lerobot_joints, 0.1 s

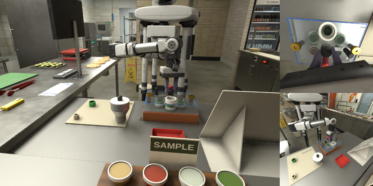R joints 33 93 -79 114 -82 99 -131, 644 180 127, 0 0 -100, 54 -84 0, 31. Torso joints 639. Base. Camera 1449 338 418, -87 -35 -36, -38 93 1
{"j1.pos": 33.0, "j2.pos": 93.5, "j3.pos": -78.6, "j4.pos": 114.1, "j5.pos": -82.2, "j6.pos": 99.1, "j7.pos": -131.0, "grip.pos": 28, "t1.pos": 638.6, "forward.pos": 0.0, "left.pos": 0.0, "turn_left.pos": 0.0}

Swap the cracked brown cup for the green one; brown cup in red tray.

{"j1.pos": 33.1, "j2.pos": 93.6, "j3.pos": -79.3, "j4.pos": 114.2, "j5.pos": -82.3, "j6.pos": 98.3, "j7.pos": -137.9, "grip.pos": 39, "t1.pos": 641.9, "forward.pos": 0.0, "left.pos": 0.0, "turn_left.pos": 0.0}
